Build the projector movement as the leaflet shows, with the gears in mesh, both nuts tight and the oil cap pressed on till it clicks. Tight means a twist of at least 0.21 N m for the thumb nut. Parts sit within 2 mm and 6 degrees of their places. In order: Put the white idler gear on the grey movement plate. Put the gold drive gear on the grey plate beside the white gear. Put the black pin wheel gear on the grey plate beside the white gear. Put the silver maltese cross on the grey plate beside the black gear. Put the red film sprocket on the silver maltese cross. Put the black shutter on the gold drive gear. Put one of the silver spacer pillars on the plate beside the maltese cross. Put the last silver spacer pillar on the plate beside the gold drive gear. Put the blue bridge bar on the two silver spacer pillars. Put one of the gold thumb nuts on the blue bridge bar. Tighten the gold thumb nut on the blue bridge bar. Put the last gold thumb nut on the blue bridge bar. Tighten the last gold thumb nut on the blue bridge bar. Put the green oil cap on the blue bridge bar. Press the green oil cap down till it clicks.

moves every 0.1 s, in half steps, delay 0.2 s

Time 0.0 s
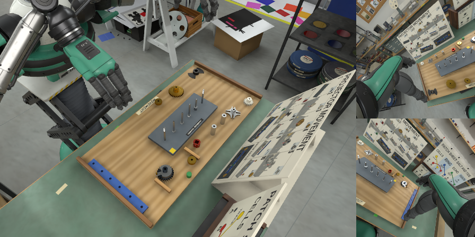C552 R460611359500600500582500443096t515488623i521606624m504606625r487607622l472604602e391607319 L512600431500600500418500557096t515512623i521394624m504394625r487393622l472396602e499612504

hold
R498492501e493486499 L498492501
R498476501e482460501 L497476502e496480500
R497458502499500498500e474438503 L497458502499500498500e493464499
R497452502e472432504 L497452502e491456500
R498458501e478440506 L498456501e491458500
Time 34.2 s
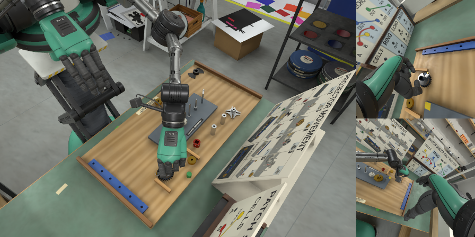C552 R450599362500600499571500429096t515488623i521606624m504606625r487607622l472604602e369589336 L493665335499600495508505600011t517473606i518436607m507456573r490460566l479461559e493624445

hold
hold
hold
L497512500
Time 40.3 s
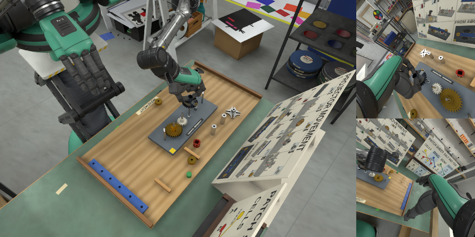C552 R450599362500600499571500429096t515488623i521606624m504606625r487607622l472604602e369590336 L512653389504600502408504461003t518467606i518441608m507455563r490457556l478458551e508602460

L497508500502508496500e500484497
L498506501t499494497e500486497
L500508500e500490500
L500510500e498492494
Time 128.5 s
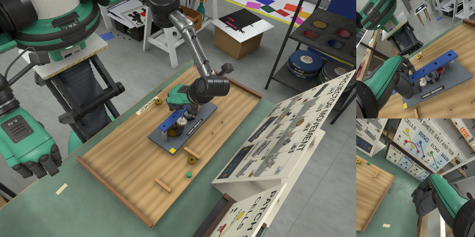C552 R439615311500600500571500430000t521544580i517548624m506544575r490540566l478538559e342596338 L506657382503600506577502436010t518471607i518436608m506455563r490458556l478458551e492599436

hold
hold
L498508501
L500516500
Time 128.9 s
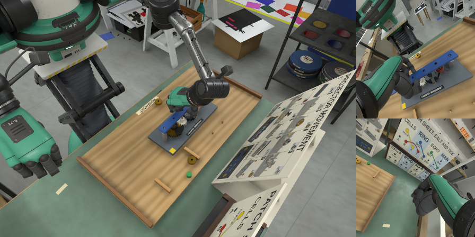C552 R439615311500600500571500430000t521544580i517548624m506544575r490540566l478538560e342596338 L506659382503600506577502436010t518471607i518436608m506455563r490458556l478458551e492600435

L501516502
L500512500
L500512500
L500512500
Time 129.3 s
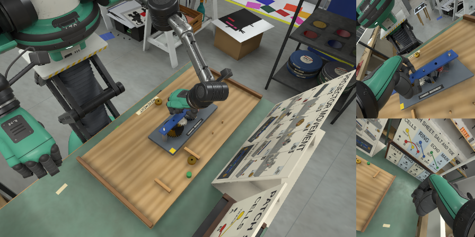C552 R440615311500600500571500430000t521544580i517548624m506544575r490540566l478538559e342596338 L506662382503600506577502436010t518471607i518436608m506454563r490458556l478458551e491602435

hold
hold
hold
Lt501490496i502511495r500499500
Lt500496499i500504499
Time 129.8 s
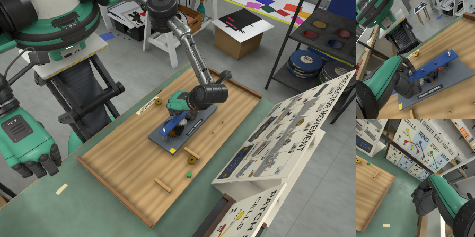C552 R439615311500600500571500430000t521544580i517548624m506544575r490540566l478538559e342596338 L506663382503600506577501436010t518471607i518436608m506454563r490458556l478458551e490603434

L500500500t500501500i500499500r500501500
L500498500t500502500r500501500
L500496500t500503500i500498500
L500494500i500498500
L498486501t499505500i499494499m500501502r500500501l500501501
L497476503t499503499m500501505r500502503
L494466508t499502500m500500506r500501506l501502505
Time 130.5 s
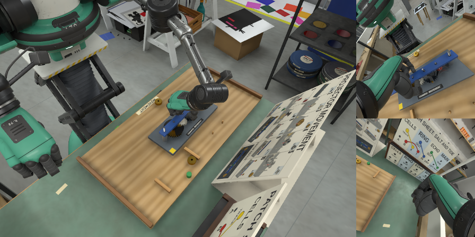C552 R440615311500600500571500430000t521544580i517548624m506544575r490540566l478538559e342596338 L506663382503600506577501436014t518474607i518434609m506454563r490458556l478458551e490602434

L489460515i500499500m500500506r500501504l501501504
L487466519m500500506r500500503l501502504e531472534
L486478517m500501505r500500502l500501504
L490490510r500500502l500500504
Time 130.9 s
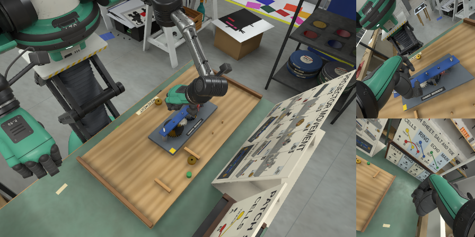C552 R439615311500600500571500430000t521544580i517548624m506544575r490540566l478538559e342596338 L505657383503600505577501436019t517477607i517429608m506455569r490460561l479460555e495599439

L495496504r500500502
L498500501r500500502
Lm500500501r500500502
Lr500500502
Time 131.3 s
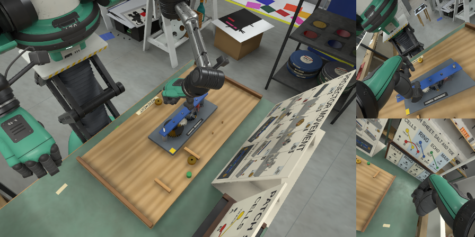C552 R439615311500600500571500430000t521544580i517548624m506544575r490540566l478538559e342596338 L503654385503600505577501436019t516477607i517429608m506456574r490460564l478461559e498596443

hold
Lt500501501i500499502
Lt501505508i500492510m499499511
Lt501517516i501479517m498486534
Lt501527516i505471514m499464547
Lt499528508i504478506m501443537
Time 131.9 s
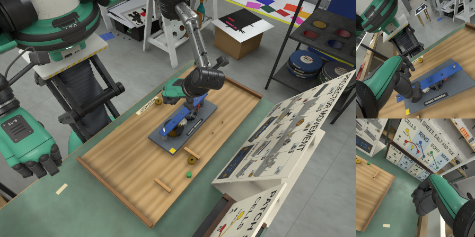C552 R439615311500600500571500430000t521544580i517548624m506544575r490540566l478538559e342596338 L503654386503600506577501436022t517478609i517426611m506456577r490460566l479461560e498596443

Lt498519500i506491500m502456517
Lt498509498i503496499m501474502
Lm500488499
hold
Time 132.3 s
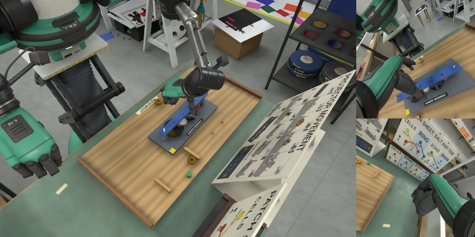C552 R439615311500600500571500430000t521544580i517548624m506544575r490540566l478538560e342596338 L503654386503600506577501436092t517509624i521398626m506405626r490460566l479461560e498596443

hold
L497492503500486500500t500495501i500506501m500508500
L494486508500468500500t500489501i500512501m500513500
L492490512500452500500t500487501i501512500m500513500
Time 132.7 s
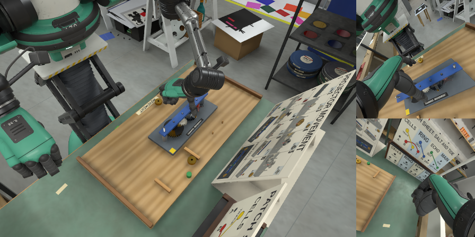C552 R439615311500600500571500430000t521544580i517548624m506544575r490540566l478538559e342596338 L503654386503600506577501436096t515512623i523395624m506394625r490460566l479461560e498596443

L490496516500440500500t500487500i501511499m500512500
L486502517498430501500t499488500i500511500m500512500e541498578
L486504517498426501500t499487500i500513500m500512500e539494585
L484504518498426501500t500487500i500513500m500512500
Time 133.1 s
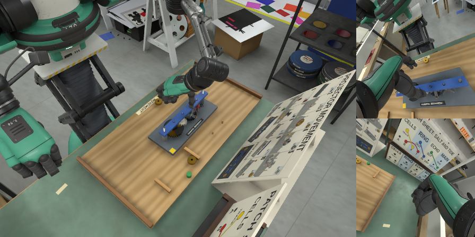C552 R439615311500600500571500430000t521544580i517548624m506544575r490540566l478538559e342596338 L501652388502600507593501463074t516498624i524409625m506409625r490460566l479461560e504596451

L485508520498426501500t500489500i500512500m500512500
L485508520498426501500t500491500i500505500m500505500
L486508517498424501500t500498500i500504500m500504500e515494594
L484508518498424501500t500498500e508486592
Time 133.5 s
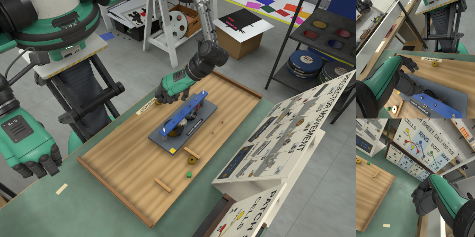C552 R439615311500600500571500430000t521544580i517548624m506544575r490540566l478538559e342596338 L498653391498600506599501516044t515483624i524425625m506424625r490460566l479461560e511596470

L485508520497426500500
L485508520497426497500t501491498i499505499m500505499r500500498l500500498
L484510518497426497500t500498500i500501500m500501500r499500500l501500500
L484508518497426497500t501493499i500503500m500503499r500500499l500500499
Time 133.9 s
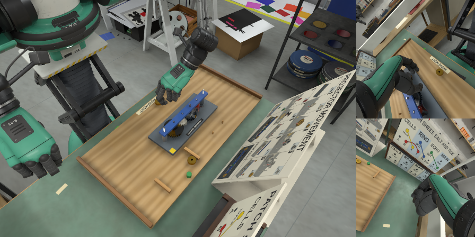C552 R440615311500600500571500430000t521544580i517548624m506544575r490540566l478538559e342596338 L495655395496600504576501565036t515480624i524429625m506428625r490460566l479461560e513594488

L483508517499426498500t500503501i500497501m500498501r500500501l500500501e491478552
L483508517499428498500
L483508517499428498500e493502529
L483508517500428497500e497516515
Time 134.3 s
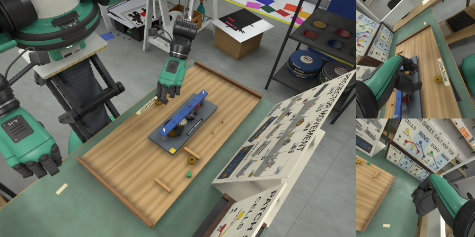C552 R440615311500600500571500430000t521544580i517548624m506544575r490540566l478538559e342596338 L492657399497600501532500595028t516474624i524431625m506431625r490460565l479461559e512591502

L484508516500426497500e501514494
L486510514500424497500e505508475
L486510514500424497500
L487514516502428499500
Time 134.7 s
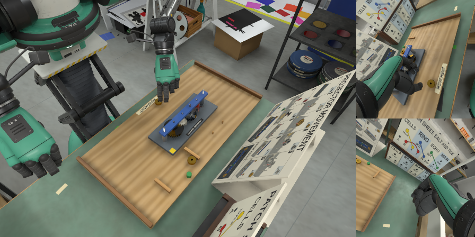C552 R439615311500600500571500430000t521544580i517548624m506544575r490540566l478538559e342596338 L488659402499600500481500598034t515477624i523428626m506429626r490460566l478461559e511592505

L490514513502434499500
L492518512502448499500
L494520508502464499500
L497516505502480499500
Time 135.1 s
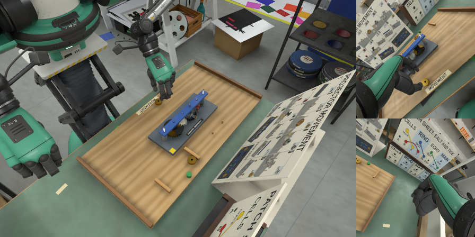C552 R439615311500600500571500430000t521544580i517548624m506544575r490540566l478538559e342596338 L485662405499600499435501576034t515477624i523428626m506429626r490460566l478461559e513594497

hold
hold
hold
hold
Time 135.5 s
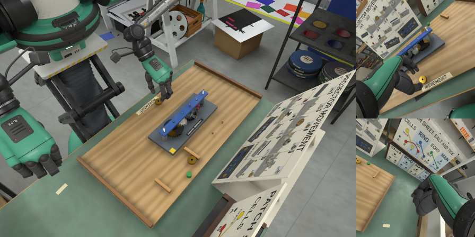C552 R440615311500600500571500430000t521544580i517548624m506544575r490540566l478538559e342596338 L484665406500600499423501564034t515477624i523428626m506429626r490460566l478461559e513596491

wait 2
L500512500503500500500e501498492
L499526498e501500486
L499532498e500510487
L497530500
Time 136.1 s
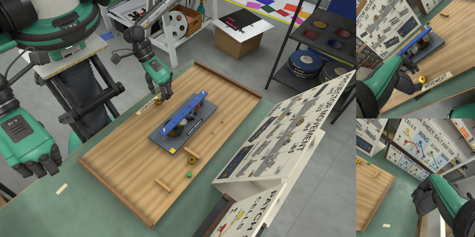C552 R439615311500600500571500430000t521544580i517548624m506544575r490540566l478538560e342596338 L485666406500600500423500564034t515477624i523428626m506429626r490460566l478461559e513596491

L498526501
L500520503
L501510502
L500504500
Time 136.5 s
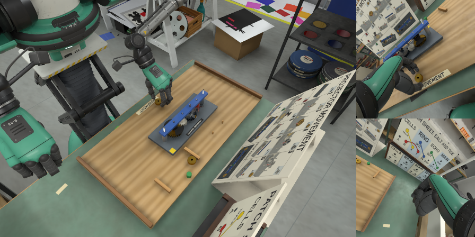C552 R439615311500600500571500430000t521544580i517548624m506544575r490540566l478538559e342596338 L484673406500600500423500564034t515477624i523428626m506429626r490460566l478461559e513598488

hold
hold
Lt500497500i500504500m500503500
Lt500494500i500506500m500505500
Li500506500m500506500
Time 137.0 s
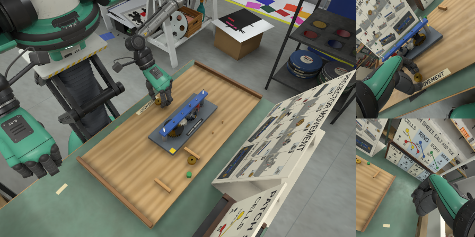C552 R439615311500600500571500430000t521544580i517548624m506544575r490540566l478538559e342596338 L484674406500600500423500564034t515477624i523428626m506429626r490460566l478461559e513599488

Lt500495500i500506500m500506500
Lt500498500i500506500m500506500
Lt500501500i500501500m500506500
Lt500494499i500503499m500502499
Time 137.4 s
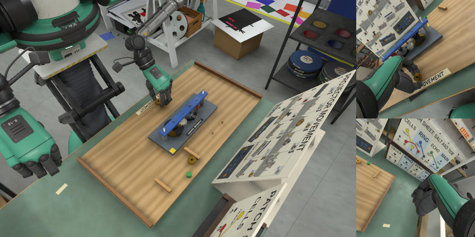C552 R439615311500600500571500430000t521544580i517548624m506544575r490540566l478538559e342596338 L484674406500600500423500564023t515473625i523434626m506435626r490460566l478461559e513599488

Lt501487497i499505498m500503498r500500498l501500498
Lr500500497
Ll501500497
Li499507498m500506498r500500497
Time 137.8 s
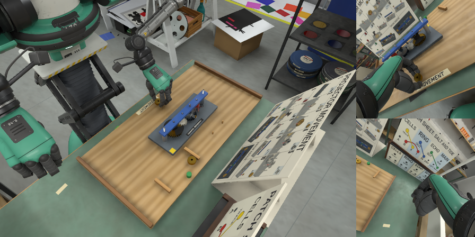C552 R439615311500600500571500430000t521544580i517548624m506544575r490540566l478538559e342596338 L484673406500600500423500564021t515473625i524436626m506437626r490460566l479461559e513599488

Lr500500497l500500498
Lr500500497l500500498
L500498500
L500492500t501488497m500505498r500500497l500499498
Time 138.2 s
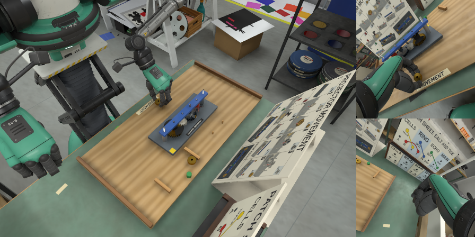C552 R439615311500600500571500430000t521544580i517548624m506544575r490540566l478538559e342596338 L484674406500600500423500564020t515472625i524436626m506437626r490460561l479461556e513599488

L500484500
L503478500500494500500l500499498
L508474501500486500500r500499498l500499498
L519468498500472500500
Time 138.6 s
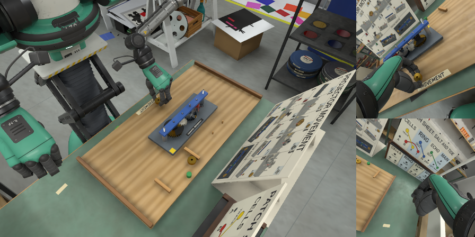C552 R439615311500600500571500430000t521544580i517548624m506544575r490540566l478538560e342596338 L484671406500600500423500564020t515472625i524436626m506437626r490460558l479460553e513599489

L529466497500456500500e500486474
L539466497500442500500r499498499l500499499e499486464
L544468497500434500500t501486496i499508498m500506497e497490458
L544470497502430499500t501485496m500507497
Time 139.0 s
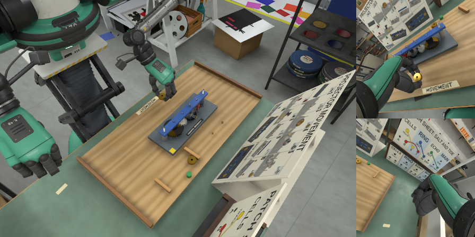C552 R439615311500600500571500430000t521544580i517548624m506544575r490540566l478538559e342596338 L489665406500600500410500543020t515472625i524436626m506437626r491459557l478459552e513597486

L546470496502430499500t501484495r500499500
L546474496500430500500i499509498e493488457
L547474497500428500500e491464458
L547474497502428499500t501485496e488448458
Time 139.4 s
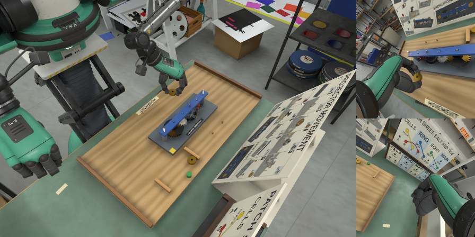C552 R440615311500600500571500430000t521544580i517548624m506544575r490540566l478538559e342596338 L499659405500600500400500494019t515471624i524436626m506437625r490458556l478458551e513595479

L547474497502430499500e485446460
L546474496500430500500e482444463
L547474497500430500500e481446461
Re500498500 L547478497500430500500e479460462
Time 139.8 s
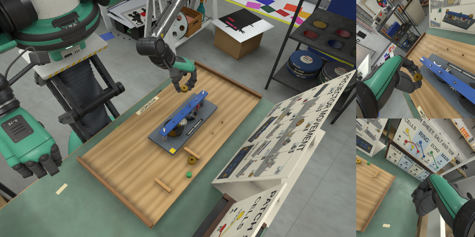C552 R439615311500600500571500430000t521544580i517548624m506544575r490540566l478538559e342596338 L508654405500600500416500445019t515471624i524436626m506437625r490457556l478458551e510587470

L549480496500430500500e479472462
L546484496500434500500e485490466
L539488497500442500500
L528500500500456500500
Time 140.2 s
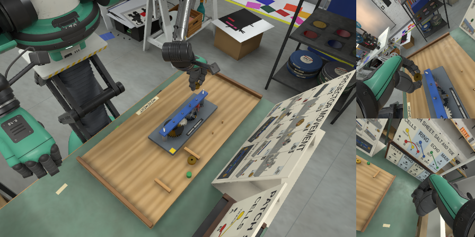C552 R439615311500600500571500430000t521544580i517548624m506544575r490540566l478538559e342596338 L518650404500600500454500411019t515471624i524437626m506437625r490457556l478458551e506578462

L518512500500470500500
L510508500
L503504500500496500500
hold
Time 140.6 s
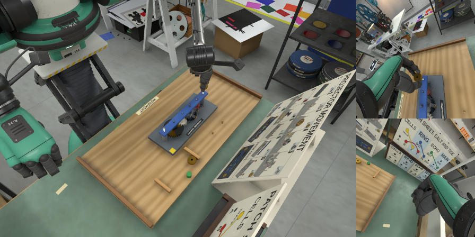C552 R440615311500600500571500430000t521544580i517548624m506544575r490540566l478538559e342595338 L524650404500600500482500402019t515471624i524437626m506437625r490457556l478458551e505580458

hold
L500498500
L500498500t502484496i498509497
hold
hold
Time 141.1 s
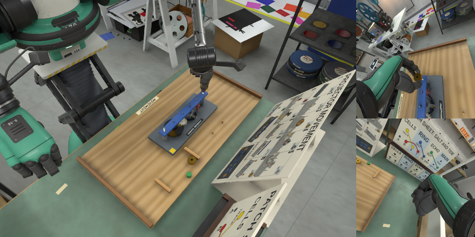C552 R439615311500600500571500430000t521544580i517548624m506544575r490540566l478538559e342595338 L524650404500600500483500401019t515471624i524437626m506437625r490457556l478458551e505581458

L498504501499500496500
L497508503498500491500
L498508501
L500508500
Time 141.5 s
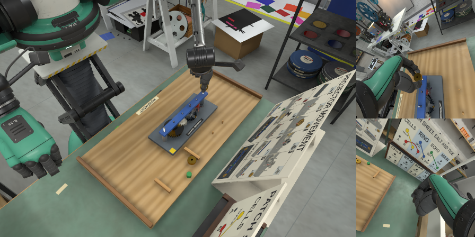C552 R439615311500600500571500430000t521544580i517548624m506544575r490540566l478538559e342595338 L524651404502600500483500402019t515472625i524437626m506437625r490457556l478458551e505581458

L499510498
L499510498
L500506500
hold
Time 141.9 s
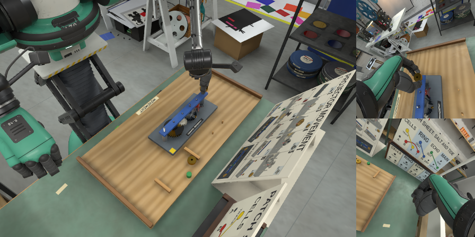C552 R439615311500600500571500430000t521544580i517548624m506544575r490540566l478538559e342595338 L524653404504600499483500402019t515472625i524437626m506437625r490457556l478458551e505582458

L498500501
hold
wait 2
L501502502501500502500
L503506500501500504500
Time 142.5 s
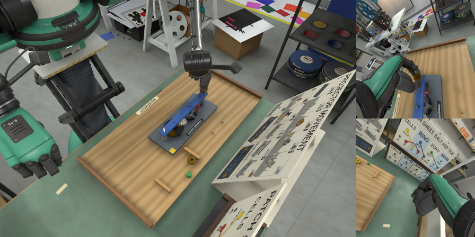C552 R439615311500600500571500430000t521544580i517548624m506544575r490540566l478538559e342595338 L524654404504600499483500402019t515472625i524437626m506437625r490457556l478458551e505582458

L503510500501500504500
L502508499
L500504500501500502500
Lt503484495m500506498
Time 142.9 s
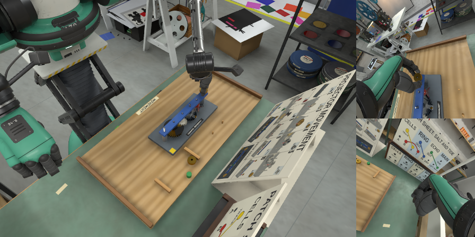C552 R439615311500600500571500430000t521544580i517548624m506544575r490540566l478538559e342595338 L524655404501600500483500402019t515472625i524437626m506437625r490457556l478458551e505583457

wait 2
L501500502
L501500502500502500500t503481494i498511497m500508497
L501500502500516500500t504471489i497515495m499513495
L501500502500534500500t505467486i497517493m499515493
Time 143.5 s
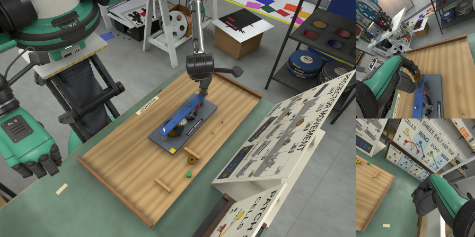C552 R439615311500600500571500430000t521544580i517548624m506544575r490540566l478538559e342595338 L524656404501600501483501402019t516472624i524437626m506437625r490457556l478458551e505584457

L501500502500564500500t504466486i497518493e506474526
L501500502500592500500m500514494
L501500502500606500500t503467486e512468555
L500500500500608500500
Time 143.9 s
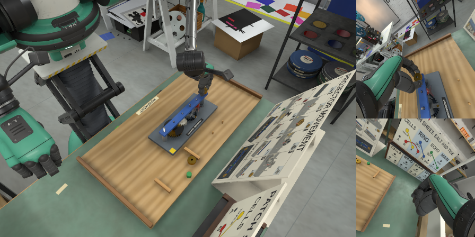C552 R439615311500600500571500430000t521544580i517548624m506544575r490540566l478538559e342596338 L524656404501600500450501413018t517471624i523437625m506438625r490457556l478458551e506581459

L500500500500608500500
L500500500500608500500e518504594
L500500500500608500500e518524607
L500500500500608500500t501467486
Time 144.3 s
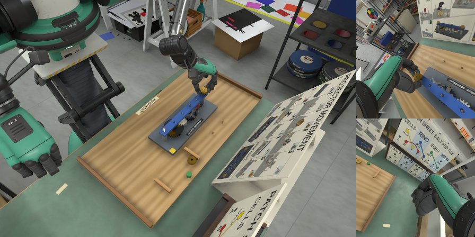C552 R439615311500600500571500430000t521544580i517548624m506544575r490540566l478538559e342596338 L524656404501600500403501474018t518471624i523437626m506438625r490457556l478458551e509576473

L499500498500608500500
L497500500500608500500e497546603
L498500501498602501500
L498500501498594501500
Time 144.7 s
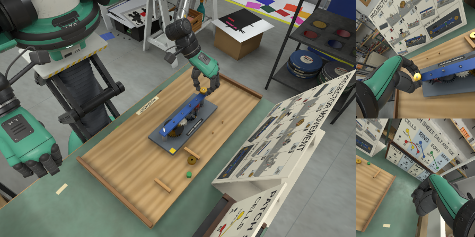C552 R440615311500600500571500430000t521544580i517548624m506544575r490540566l478538559e342595338 L524656404501600500413500550018t517471624i523437626m506438625r490457556l478458551e511581495

L498500501501588502500
L498502501501580502500e494504515
L498500501500576503500
L498500501500576503500
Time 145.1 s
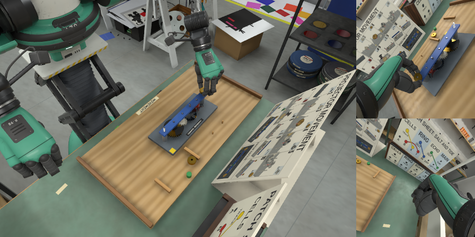C552 R440615311500600500571500430000t521544580i517548624m506544575r490540566l478538559e342596338 L524656404501600501464500593018t516470624i523436626m506438626r490457556l478458551e510587508

L498502501500578503500
L498500501500582503500
L498500501501592502500
L498500501501604502500
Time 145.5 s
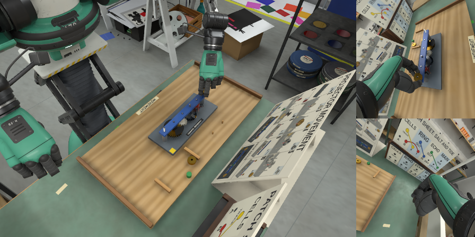C552 R439615311500600500571500430000t521544580i517548624m506544575r490540566l478538559e342595339 L524656403501600500519500598018t516470624i523436626m506438626r490457556l478458551e510589507

L498500501501610502500t501468486e513516406
L498500501501610502500
L498500501501610502500e498508390
L498500501502610499500
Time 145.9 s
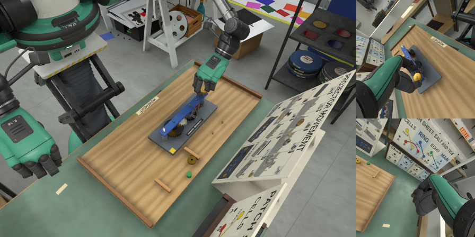C552 R439615311500600500571500429000t521544580i517548624m506544575r490540566l478538559e342595339 L524656403500600500580500560018t516470624i523436626m506437626r490457556l478458551e513593493

L498500501502610499500
L498500501502608499500e477500400
L498500501502608499500
L498500501502606499500
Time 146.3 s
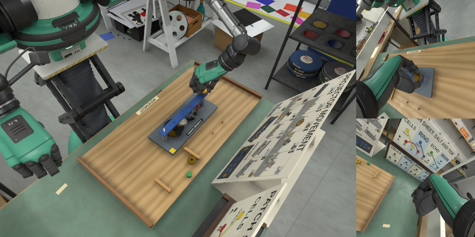C552 R440615311500600500571500430000t521544580i517548624m506544575r490540566l478538559e342596338 L524656403500600499599500484018t515471624i523437626m506437626r490457556l478458551e511595471

L498500501502590499500e482488456
L498500501503566497500
L498500501502536499500
L498500501502514499500
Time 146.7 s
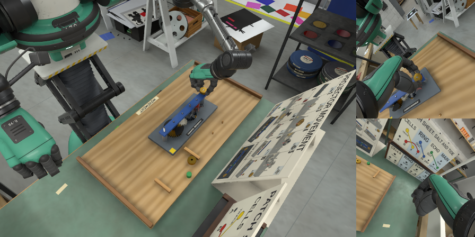C552 R440615311500600500571500430000t521544580i517548624m506544575r490540566l478538559e342596338 L524656403499600500566500425018t515471624i523437625m506438626r490457556l478458551e507594457

hold
hold
L500500503499494498500t502475491i498513496m500511495
L500500503499488498500t501491498i500504499m500504499
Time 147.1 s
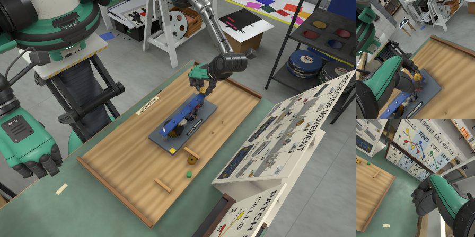C552 R440615311500600500571500430000t521544580i517548624m506544575r490540566l478538560e342596338 L524656403500600501558501418018t515471624i523437625m506438626r490457556l478458551e506593455

L498500501499482498500t500501500i500499500m500499500
L500500500500478500500t500501500
L500500500500464500500t500501500i499498500m500498500
L500500500499448498500t501501500i500497500m500498500
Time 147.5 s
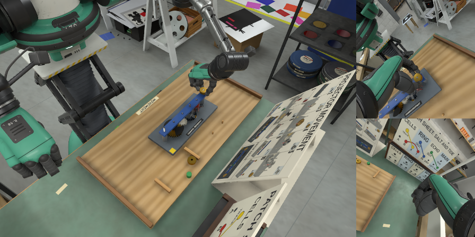C552 R439615311500600500571500430000t521544580i517548624m506544575r490540566l478538559e342596338 L524656404500600501565500424022t514473625i524436626m506436626r490457556l478458551e506594456

L501500502499422498500t501504500i500494500m500494500r500501501l500501501e517502543
L501498502500400500500t501506500i500493500m500493500r500502504l500500503
L501498502498388501500t501504500i500496500r500501504l500501504e526498588
L501498502497386500500t500501500r500501507l501502506
